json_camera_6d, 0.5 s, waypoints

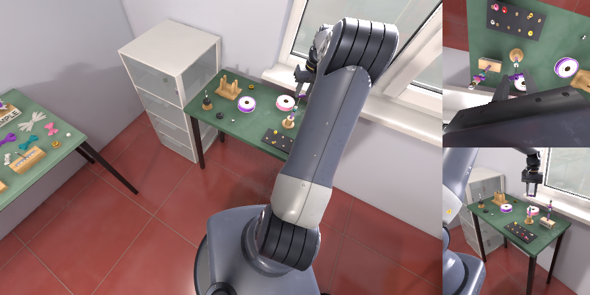R 327 -217 794, 0 53 85, -100 -3 2, 31. Base. Camera 755, 0 -53 -85
{"arm": {"position": [0.327, -0.217, 0.794], "rotation": [-0.036, 0.849, -0.528, -0.999, -0.033, 0.016], "gripper": 0.031}, "base": [0.000, 0.000, 0.000]}

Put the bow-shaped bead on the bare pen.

{"arm": {"position": [0.327, -0.210, 0.805], "rotation": [-0.036, 0.849, -0.528, -0.999, -0.033, 0.016], "gripper": 0.023}, "base": [0.000, 0.000, 0.000]}
